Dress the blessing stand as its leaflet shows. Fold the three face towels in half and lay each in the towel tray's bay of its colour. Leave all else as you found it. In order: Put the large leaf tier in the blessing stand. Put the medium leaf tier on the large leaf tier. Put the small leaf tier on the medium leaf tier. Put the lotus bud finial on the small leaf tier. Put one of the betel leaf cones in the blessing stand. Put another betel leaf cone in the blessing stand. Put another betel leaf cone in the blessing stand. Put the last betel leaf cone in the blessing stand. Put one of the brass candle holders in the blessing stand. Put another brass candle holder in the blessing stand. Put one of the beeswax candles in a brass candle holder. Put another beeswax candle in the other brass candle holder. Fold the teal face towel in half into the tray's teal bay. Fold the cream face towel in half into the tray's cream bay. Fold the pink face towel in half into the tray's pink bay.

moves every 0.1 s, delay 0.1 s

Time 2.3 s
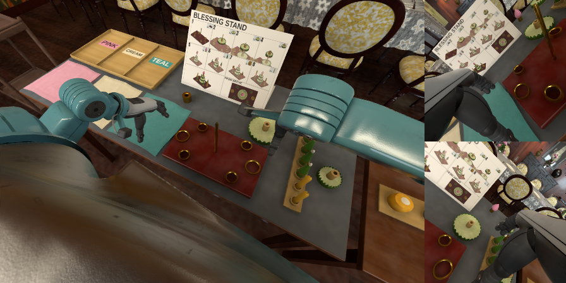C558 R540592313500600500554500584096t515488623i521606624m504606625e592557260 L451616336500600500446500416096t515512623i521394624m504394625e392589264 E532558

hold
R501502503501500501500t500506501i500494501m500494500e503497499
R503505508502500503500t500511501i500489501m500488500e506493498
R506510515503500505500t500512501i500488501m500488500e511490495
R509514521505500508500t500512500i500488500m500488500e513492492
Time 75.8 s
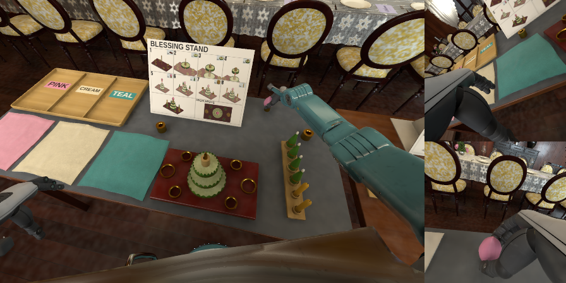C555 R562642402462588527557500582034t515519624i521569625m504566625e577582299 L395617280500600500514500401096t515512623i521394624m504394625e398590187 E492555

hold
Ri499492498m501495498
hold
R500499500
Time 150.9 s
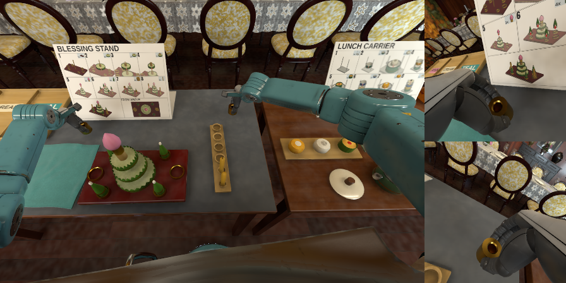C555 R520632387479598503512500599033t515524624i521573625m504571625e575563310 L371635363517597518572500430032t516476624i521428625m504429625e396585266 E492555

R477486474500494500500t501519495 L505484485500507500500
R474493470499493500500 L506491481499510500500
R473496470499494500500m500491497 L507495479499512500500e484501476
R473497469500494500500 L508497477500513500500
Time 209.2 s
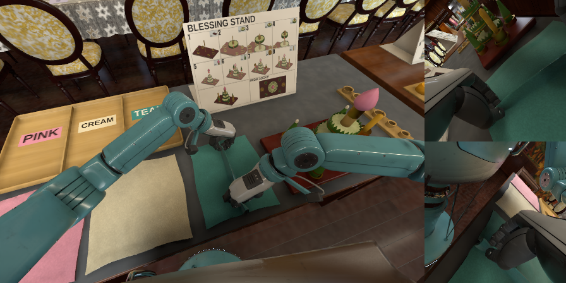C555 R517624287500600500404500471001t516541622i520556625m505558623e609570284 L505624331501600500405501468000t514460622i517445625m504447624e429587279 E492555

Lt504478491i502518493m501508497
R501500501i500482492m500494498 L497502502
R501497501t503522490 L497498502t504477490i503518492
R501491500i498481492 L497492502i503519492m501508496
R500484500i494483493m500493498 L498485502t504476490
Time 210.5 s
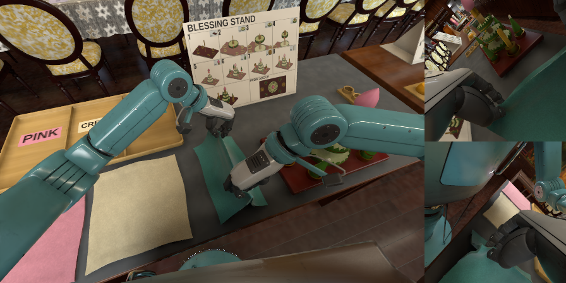C555 R516604288500600500404500471000t512541623i523553625m504558625e609563288 L502604331499600500405499468000t516460623i524447625m504449624e427580284 E492555

R495478501i496482492 L493478502
R494478502 L493478503t503475489m501509496
R494480502m500491496 L493480503
R495482502 L494482503
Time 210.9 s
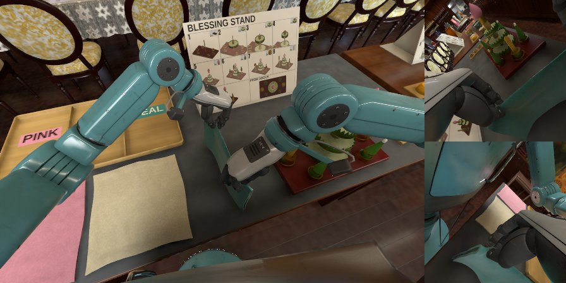C555 R514594289500600500404500471000t513541623i524552625m504558625e606560292 L500595332499600500405499468000t515460623i521446626m504449625e426576286 E492555

R496486501 L495486502i498520491
R497490500m501491496 L496490501
R498495500 L498495501t503474488
Lm500510495
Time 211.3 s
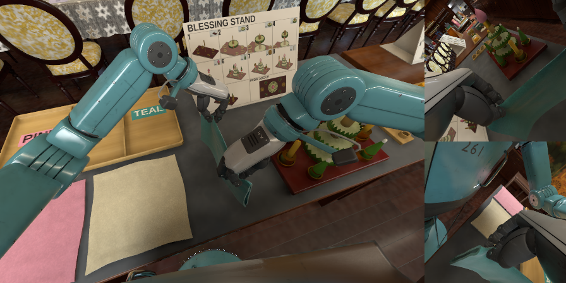C555 R512589289500600499404500471000t513541623i524552625m504557625e604558296 L498590333499600500405499468000t516460624i523447626m505449625e425573288 E492555

hold
L500500500
Li496520491
hold
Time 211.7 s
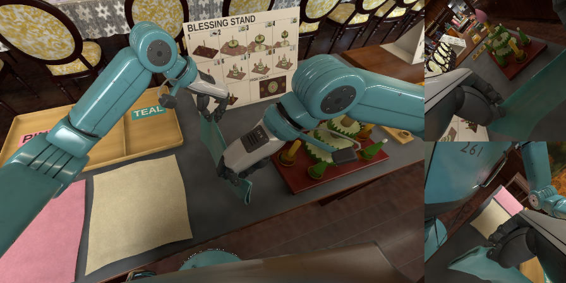C555 R512589289500600499404500471000t513541623i524552625m504557625e603557296 L498589333499600500405499468000t516460624i523447626m504449625e425573288 E492555

hold
Li497520490
hold
hold
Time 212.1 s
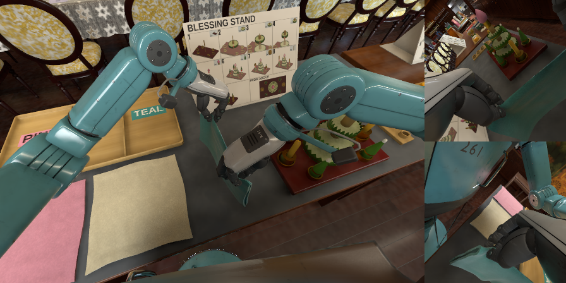C555 R512589289500600499404500471000t513541623i524552625m504557625e603558296 L498589333499600500405499468000t515461624i522447626m504450625e425573288 E492555

hold
hold
hold
hold
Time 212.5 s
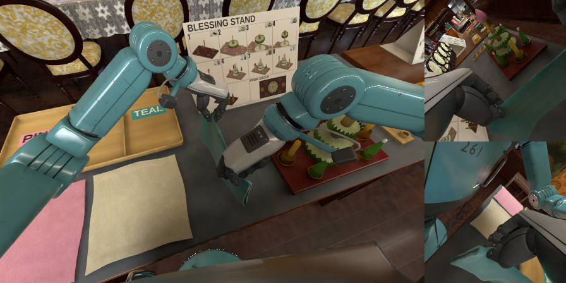C555 R512589289500600499404500471000t513541623i524552625m504557625e603558296 L498589333499600500405499468000t515460624i521447626m504450625e425573288 E492555

hold
hold
hold
R496500502501500500500 L496500503501499499500
R492500505 L491500506502499499500
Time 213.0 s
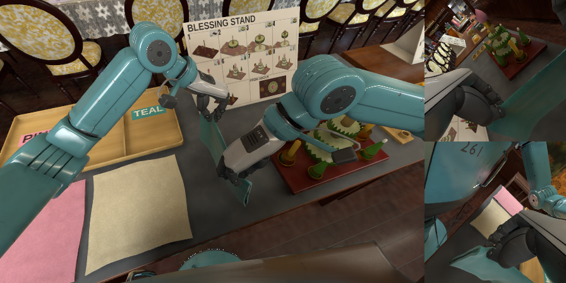C555 R512589289500600499404500471000t513541623i524552625m504557625e603558296 L498589333499600500405499468000t515460624i521447626m504450625e425573288 E492555

R486500509502500500500 L485500509504499498500
R482500512503500501500 L480499512505498498500
R478500514503500501500 L477500514506498497500
R477499515503500501500 L476500515506498497500
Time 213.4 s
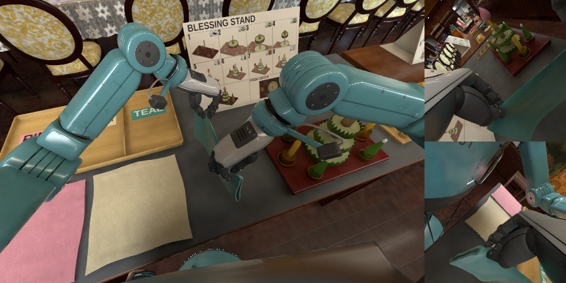C555 R507589293500600502404501471000t513541623i524552625m504557625e598558299 L492589336502600505406503466000t515460624i521447626m504450625e420574286 E492555

R477500517503501501500e480498512 L476500517506498497500
R478500518503501502500 L477500517506498497500
R479500519504500502500 L478500518506498497500
R480500520504500501500 L479501519506498497500
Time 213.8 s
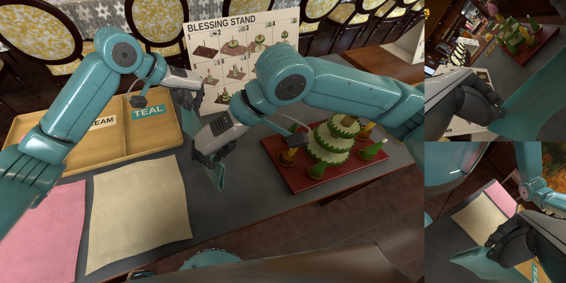C555 R497589300498600506404500472000t513541623i524552625m504557625e590558304 L483589343506599514407511464000t515460624i521447626m504450625e414575283 E492555

R481500521504500501500 L481501521507498497500
R482500522503500501500 L482501522507498498500
R483501523504500502500 L483501522507498498500
R484501523505500502500 L484501523508498498500
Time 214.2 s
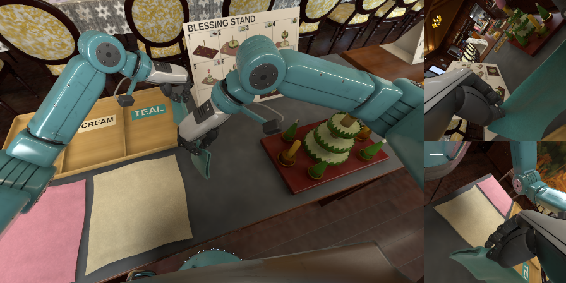C555 R489589309497599511404501471000t513541623i524552625m504557625e582558308 L475589352509597523409518463000t515460624i521447626m504450625e410576281 E492555

R486501524505500502500 L486502524508498498500
R487500525504500501500 L487502524508498498500
R488501525504500501500 L488502525507498498500
R488501525504500501500 L488502525507498498500
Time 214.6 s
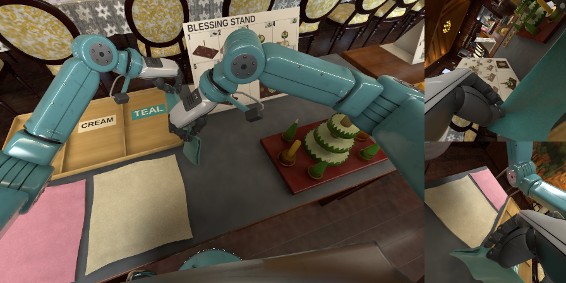C555 R483590320495598517404500471000t513541623i524552625m504557625e576558309 L468590362512593534410525463000t515460624i521447626m504450625e410576281 E492555

R488501526504500502500 L489501525507498498500
R488500526504500502500 L489501525507498498500
R489500526504500501500 L489502526507498498500
R488500526504500501500 L488502526507499498500
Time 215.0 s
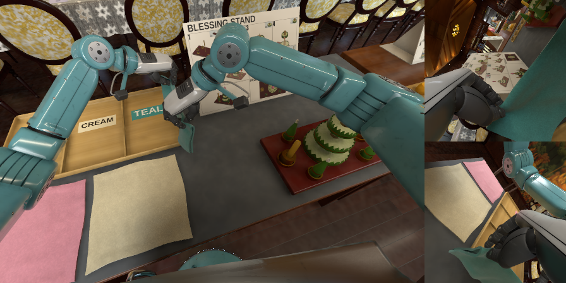C555 R478591331494597521404500471000t513541623i524552625m504558625e570558311 L464590373514589543412531463000t515460624i521447626m504450625e412575283 E492555

R488501526504500501500 L489502526507499498500
R489501525504500502500 L489502525506498498500
R490501523 L490501523506498498500
R491500520503500501500 L491501520506498499500
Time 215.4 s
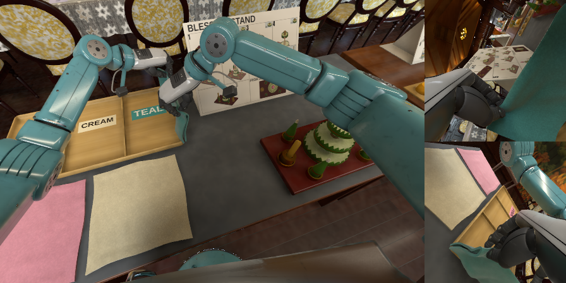C555 R474591342492596526404500471000t513541623i524552625m504558625e564557312 L459591384516585551414537465000t515460624i521447626m504450625e416572286 E492555

R493500515503501501500 L493501515504499499500
R495500510 L495501510503499499500
R497499505 L498501505
R499499501501500500500
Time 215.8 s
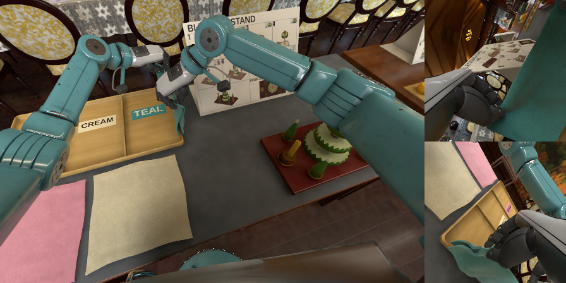C555 R471592349491595529404500472000t513541623i524552625m504558625e559557312 L456591391517581556415541466000t515460624i521447626m504450625e419569288 E492555

R500499500
hold
hold
hold
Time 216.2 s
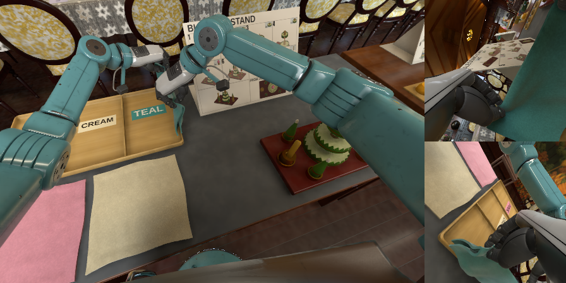C555 R470592350491595530404500472000t513541623i524552625m504558625e559557312 L456591392516581557416541466000t515460624i521447626m504450625e419569289 E492555

L500500500
hold
hold
hold
